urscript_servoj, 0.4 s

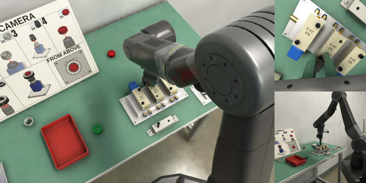R joints -45 35 91 0 54 140, 438 285 909, 0 0 -100, -100 10 0, 16. Torso joints 421. Base. Camera 25 233 1594, 46 12 -88, 25 -97 -1
servoj([-0.7813, 0.6051, 1.5871, 0.0052, 0.9469, 2.4444])
rq_move(218)
set_torso([0.421])
set_base([0.000, 0.000, 0.0000])

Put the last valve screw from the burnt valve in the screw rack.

servoj([-0.7823, 0.6064, 1.5864, 0.0048, 0.9476, 2.3274])
rq_move(255)
